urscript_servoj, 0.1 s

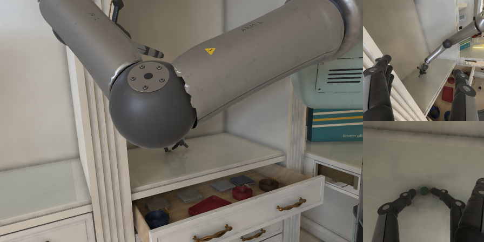R joints 55 45 -80 49 -26 -28 -160, 715 -554 198, 53 -37 -77, -55 -84 3, 29, tips 0 -24 145, 23 103 129, 0 23 147, -23 103 129. L joints 56 42 -28 98 -63 37 129, 549 56 703, -4 -100 -8, -93 7 -37, 126, tips 0 76 145, 23 -74 147, 0 -74 147, -23 -74 147. Torso joints 934. Camera 190 712 627, 33 -92 -19, -94 -33 -4
servoj([0.9613, 0.7912, -1.3891, 0.8579, -0.4478, -0.4893, -2.7878]) # right
rq_move(196) # right
set_thumb([0.000, -0.024, 0.145]) # right
set_index([0.023, 0.103, 0.129]) # right
set_middle([0.000, 0.023, 0.147]) # right
set_ring([-0.023, 0.103, 0.129]) # right
servoj([0.9733, 0.7281, -0.4869, 1.7180, -1.0947, 0.6537, 2.2526]) # left
rq_move(0) # left
set_thumb([0.000, 0.076, 0.145]) # left
set_index([0.023, -0.074, 0.147]) # left
set_middle([0.000, -0.074, 0.147]) # left
set_ring([-0.023, -0.074, 0.147]) # left
set_torso([0.934])

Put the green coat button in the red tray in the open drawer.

servoj([0.9584, 0.7873, -1.3910, 0.8500, -0.4428, -0.4850, -2.7896]) # right
rq_move(204) # right
set_thumb([0.000, -0.022, 0.145]) # right
set_middle([0.000, 0.019, 0.147]) # right
servoj([0.9743, 0.7274, -0.4882, 1.7162, -1.0950, 0.6536, 2.2518]) # left
